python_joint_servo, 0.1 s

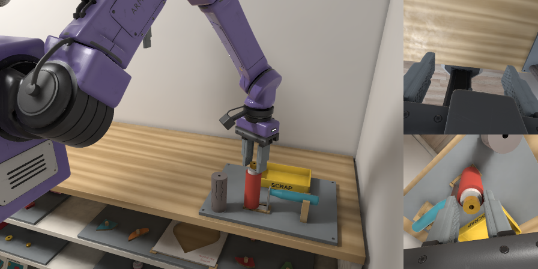R joints 142 10 -22 105 21 -42 5, 459 -417 133, 0 0 -100, 43 90 0, 35. L joints 129 -13 31 37 21 -113 66, 599 15 380, 0 0 -100, 0 -100 0, 94. Torso joints 805. Base. Camera -238 -583 537, 83 37 -42, 40 -92 -1
right.servo_j([2.476, 0.177, -0.376, 1.838, 0.360, -0.731, 0.093])
right.gripper.move(0.035)
left.servo_j([2.251, -0.220, 0.546, 0.647, 0.359, -1.976, 1.150])
left.gripper.move(0.094)
torso.move(0.805)
base.move(0.000, 0.000, 0.000)

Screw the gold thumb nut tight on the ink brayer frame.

right.servo_j([2.519, 0.294, -0.308, 1.836, 0.112, -0.731, -0.370])
left.servo_j([2.251, -0.221, 0.546, 0.646, 0.360, -1.978, 1.151])
